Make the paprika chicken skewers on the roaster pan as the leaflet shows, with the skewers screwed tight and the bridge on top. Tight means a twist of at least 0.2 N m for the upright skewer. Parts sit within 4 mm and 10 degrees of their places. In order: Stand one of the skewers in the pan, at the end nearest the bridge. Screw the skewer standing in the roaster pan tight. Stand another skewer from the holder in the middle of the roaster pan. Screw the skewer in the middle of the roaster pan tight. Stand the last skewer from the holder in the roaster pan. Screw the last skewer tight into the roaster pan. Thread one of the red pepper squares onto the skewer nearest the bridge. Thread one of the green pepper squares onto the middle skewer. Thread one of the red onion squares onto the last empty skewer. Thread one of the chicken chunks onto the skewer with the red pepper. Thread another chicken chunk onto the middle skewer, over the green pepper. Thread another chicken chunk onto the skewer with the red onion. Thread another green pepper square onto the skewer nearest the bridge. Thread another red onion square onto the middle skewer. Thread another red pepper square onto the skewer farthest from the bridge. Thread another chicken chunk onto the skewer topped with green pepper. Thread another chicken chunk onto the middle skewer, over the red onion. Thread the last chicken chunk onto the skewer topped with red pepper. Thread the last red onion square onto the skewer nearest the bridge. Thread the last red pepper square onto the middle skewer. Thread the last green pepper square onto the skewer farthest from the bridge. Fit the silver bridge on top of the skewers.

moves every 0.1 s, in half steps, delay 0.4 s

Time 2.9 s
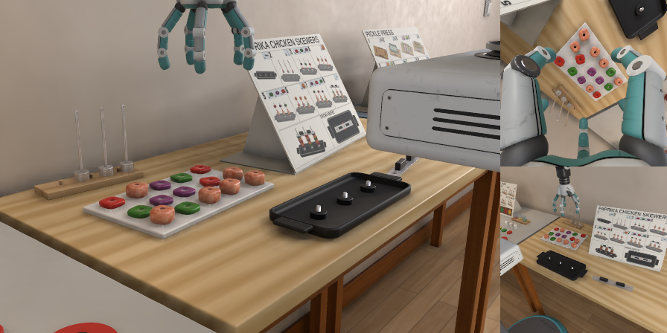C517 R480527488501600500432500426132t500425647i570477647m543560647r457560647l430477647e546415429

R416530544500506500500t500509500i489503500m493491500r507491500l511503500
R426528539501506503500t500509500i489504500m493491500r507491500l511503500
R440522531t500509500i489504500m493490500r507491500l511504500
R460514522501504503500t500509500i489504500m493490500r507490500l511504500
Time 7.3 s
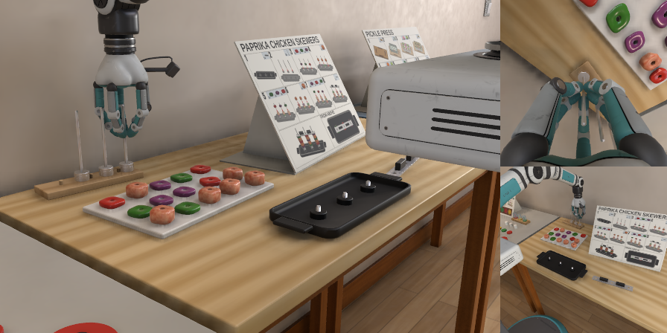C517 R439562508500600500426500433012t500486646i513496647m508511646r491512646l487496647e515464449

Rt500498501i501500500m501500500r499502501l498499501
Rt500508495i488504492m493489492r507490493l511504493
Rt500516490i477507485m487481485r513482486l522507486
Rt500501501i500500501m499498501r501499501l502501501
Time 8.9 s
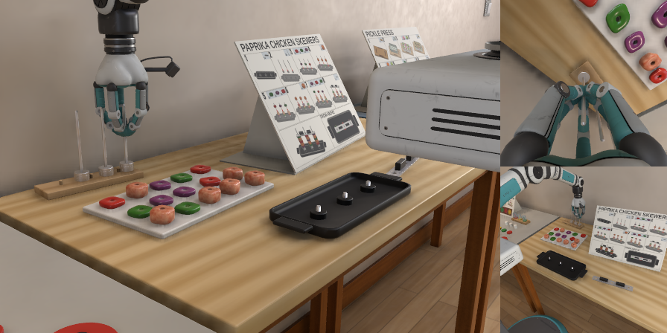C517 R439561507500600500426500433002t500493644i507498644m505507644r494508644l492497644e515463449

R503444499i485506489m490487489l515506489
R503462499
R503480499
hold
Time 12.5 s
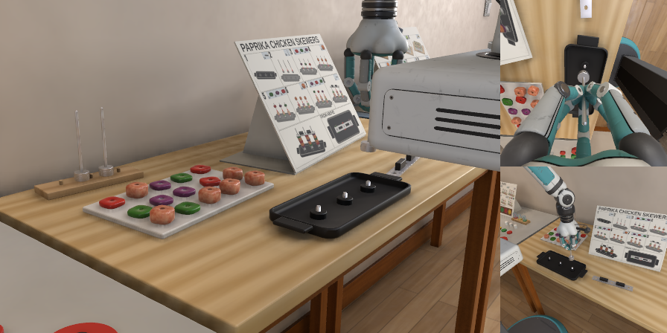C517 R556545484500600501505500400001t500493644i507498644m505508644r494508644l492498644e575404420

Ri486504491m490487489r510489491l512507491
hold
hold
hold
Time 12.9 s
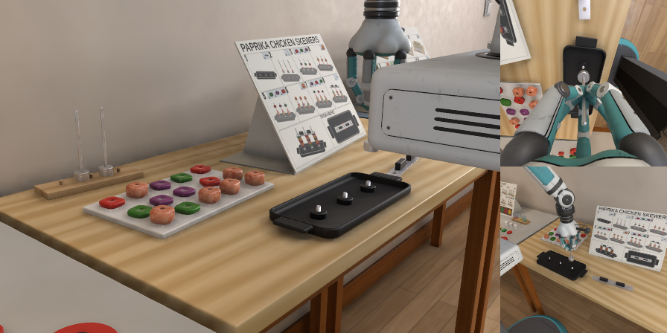C517 R556545484501600500505500400001t500493644i507498644m505508644r494508644l492498644e575404420

hold
Rt500507495i486505490r509489491l512506491
R500500500
hold
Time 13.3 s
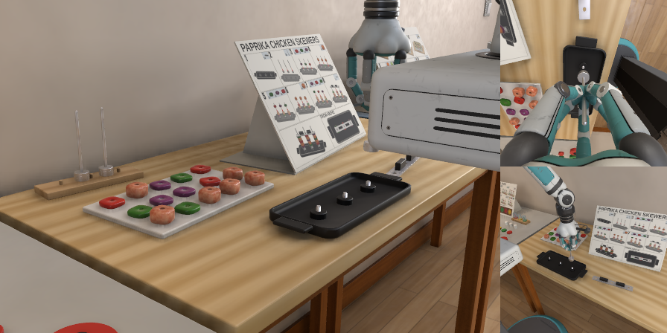C517 R556545484501600500505500400002t500493644i508498645m505508644r494508644l492498644e575404420

hold
R501498498t500508495i485505489m489485487r510488490l514507490
Rt500509495i484506489r511487489
Ri484506488m489485486l514507489
R501490498
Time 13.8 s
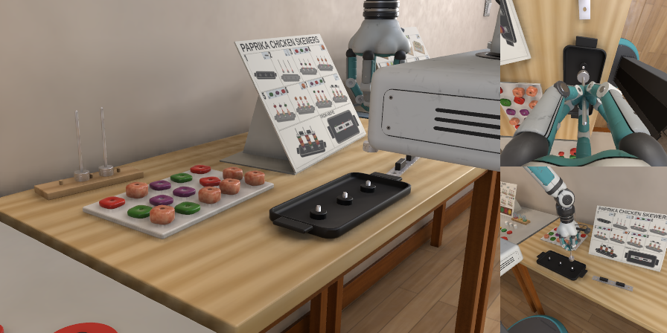C517 R556545484501600500505500400002t500493644i507498644m505508644r494508644l492498644e575404421

R499482497i484506489m489485487l514507490
R499480496499498502500t500508495i485506489m489486488r510488490
R501482496l513506491
R501490498
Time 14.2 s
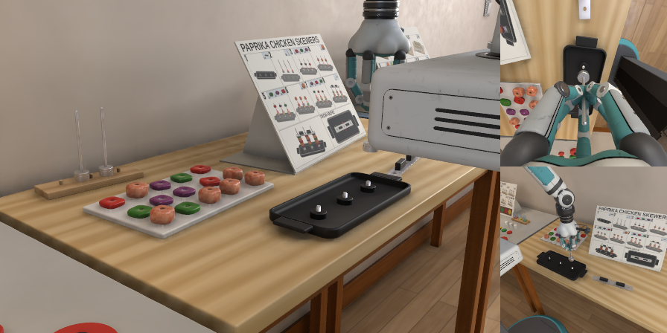C517 R556545484501600500505500400001t500493644i507498644m505508644r494508644l492498644e575404421

R500496500
Rt500507495i486506490m490486488r509488490
hold
hold
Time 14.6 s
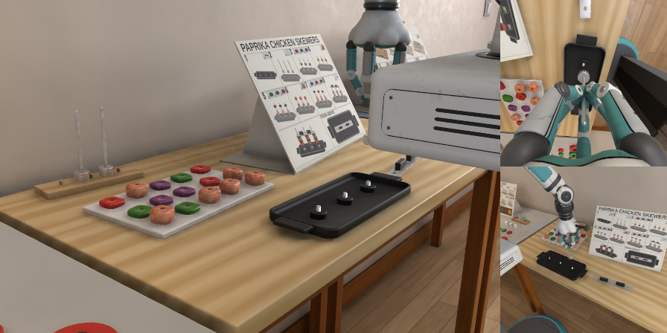C517 R556541483500600500506500400001t500493644i507498644m505508644r494508644l492498644e576403417

hold
Rt500508495i484506488m489485487r510487489l514506490
Rt500509495i484507488
hold
Rm488485486l515507489
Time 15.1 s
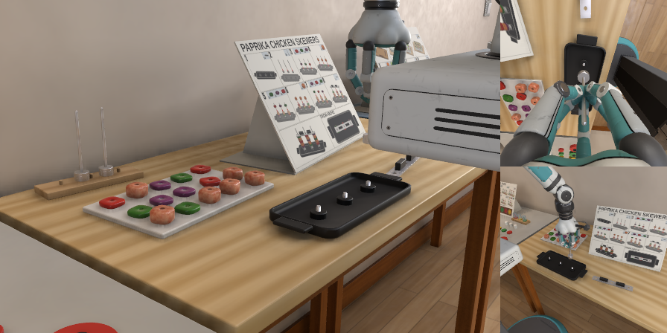C517 R556541483500600500506500400001t500493644i507498644m505507644r494508644l492498644e576403417

hold
Rm488485487l514506490
R502500501t500508495i485506489m489486487r509488490
R502508501
R503522499i486506489m489486488l513506491
R503540499
R502554501
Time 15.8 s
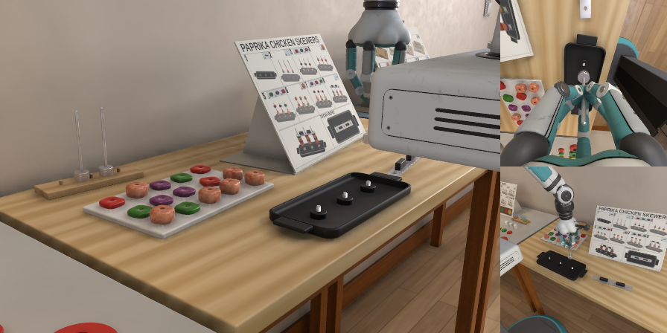C517 R556541483500600500506500400001t500493645i507498644m505507644r494508644l492498644e576403417

R502556501
R503548499
R503532499
R503518499
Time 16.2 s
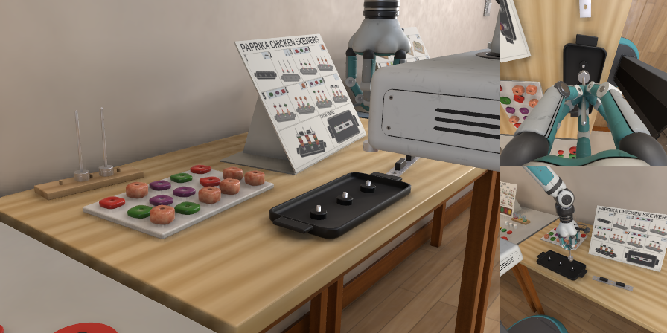C517 R556546483500600500506500400001t500493645i507498644m505507644r494508644l492498644e575405421

R501508498
R501502498
hold
hold
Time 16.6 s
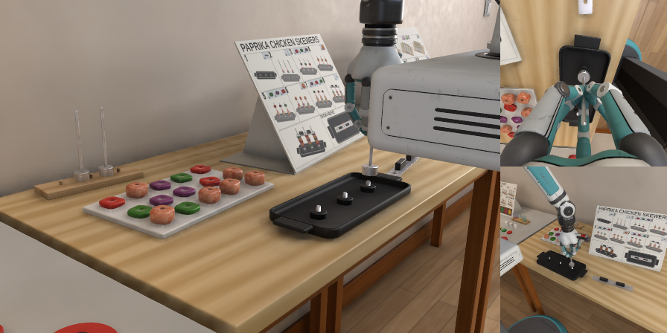C517 R556556483500600500506500400001t500493645i507498644m505507644r494508644l492498644e572408431

hold
hold
hold
R500502500
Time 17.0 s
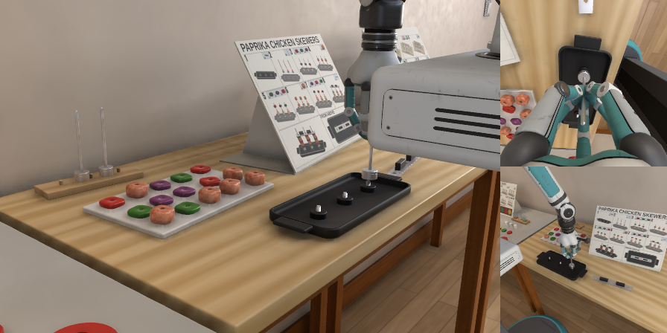C517 R556558483500600500506500400001t500493645i507498644m505507644r494508644l492498644e572409432

R500506500
R500510500
R500510500
R503508499
R503506499
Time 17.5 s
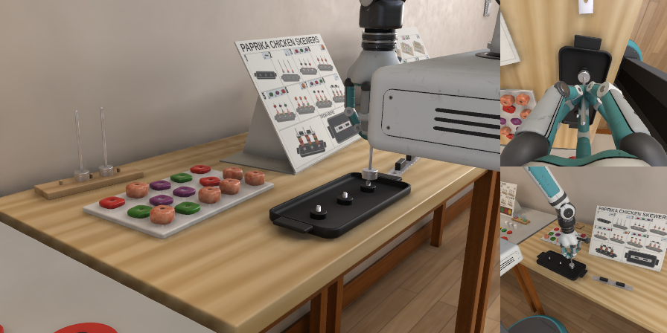C517 R556558484500600500506500400001t500493645i507498644m505507644r494508644l492498644e571409432

R502502501i487506491l514505490
Rt500510494
hold
hold
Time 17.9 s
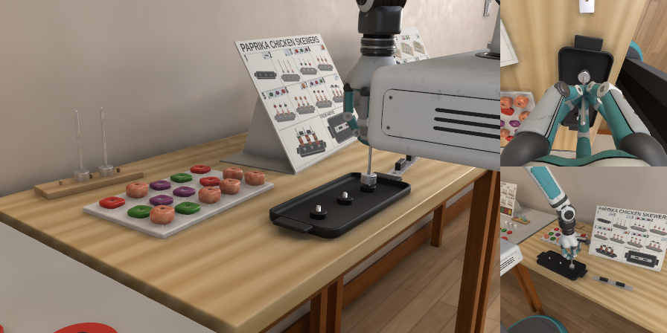C517 R556560483500600500506500400002t500493644i507499644m505508644r494508644l492498644e571410434

Ri486505491
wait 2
R503502499500544500500
R503502499500588500500t500509494i487504491l513505491
R503502499500606500500
R503502497500608500500i485503490m490486488r508488491l512504492
R501502496500608500500
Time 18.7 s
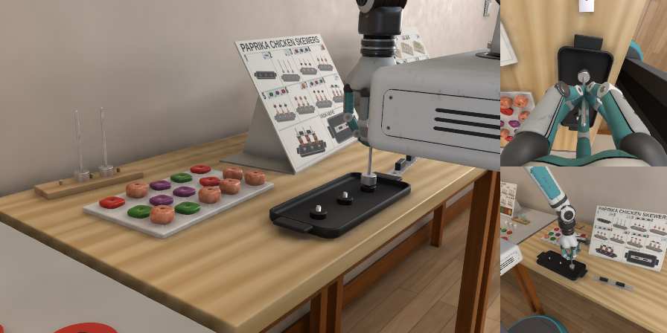C517 R556560484500600500506500400001t500493644i507499644m505508644r494508644l492498644e571410434

R501502496500608500500i485504490l513504491
R501502498499608502500m489486488
R501502498499608502500i485505490
R503502499500608500500m488486487r508487490
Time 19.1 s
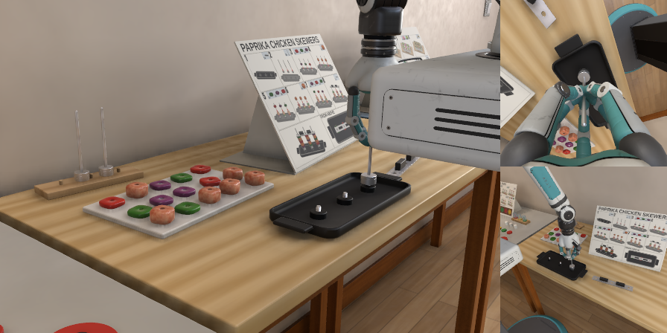C517 R556560483500600500440500420001t500493644i507499644m505508644r495508644l492498644e571410434

R502502501500608500500
R502502501500608500500l514503491
R502502501500608500500i485506489
R502502501500606500500r507486490
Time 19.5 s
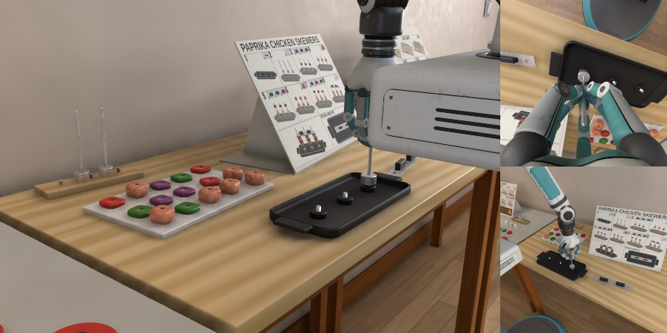C517 R556560483500600500401500487001t500493644i507499644m505507644r495508644l492498644e571410434

R502502501500606500500t500510493i485507489
R504502501499608502500
R504502501499608502500
R504502501500608500500i484508488m487486486l514503490
